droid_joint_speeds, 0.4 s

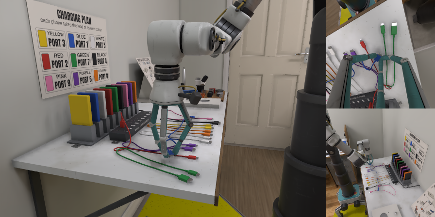R joints 36 14 -87 102 34 -95 50, 366 63 28, 4 -9 -100, 81 59 -2, 7, tips 0 -20 198, 3 4 199, -4 3 199. Torso joints 520. Base. Camera 214 562 286, 30 -92 -25, -95 -30 -2

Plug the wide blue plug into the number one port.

[-0.04, -0.17, 0.11, -0.07, 0.00, -0.15, 0.30, 0.89, 0.000, 0.000, 0.000, 0.000, 0.000, 0.000, 0.000, 0.000, 0.000, 0.000, 0.000, 0.000, 0.000]
